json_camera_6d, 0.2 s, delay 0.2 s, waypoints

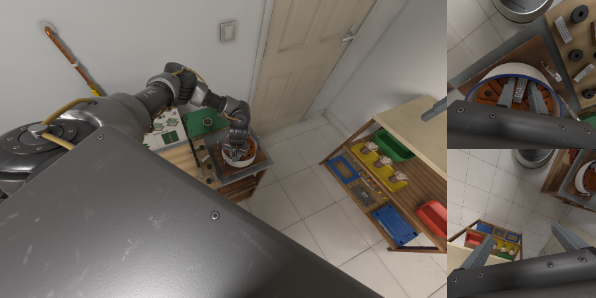R 526 -51 353, 0 51 86, -85 -46 27, 110. L 59 38 818, 0 51 86, -93 -32 19, 26. Base. Head 32 59. Camera 814, 0 -51 -86
{"right": {"position": [0.526, -0.051, 0.353], "rotation": [-0.531, 0.728, -0.434, -0.848, -0.456, 0.272], "gripper": 0.110}, "left": {"position": [0.059, 0.038, 0.818], "rotation": [-0.373, 0.797, -0.475, -0.928, -0.319, 0.192], "gripper": 0.026}, "base": [0.000, 0.000, 0.000], "head": [0.560, 1.033]}

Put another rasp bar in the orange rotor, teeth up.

{"right": {"position": [0.525, -0.051, 0.354], "rotation": [-0.530, 0.728, -0.434, -0.848, -0.456, 0.271], "gripper": 0.110}, "left": {"position": [0.057, 0.025, 0.796], "rotation": [-0.372, 0.797, -0.476, -0.928, -0.319, 0.192], "gripper": 0.026}, "base": [0.000, 0.000, 0.000], "head": [0.558, 1.033]}
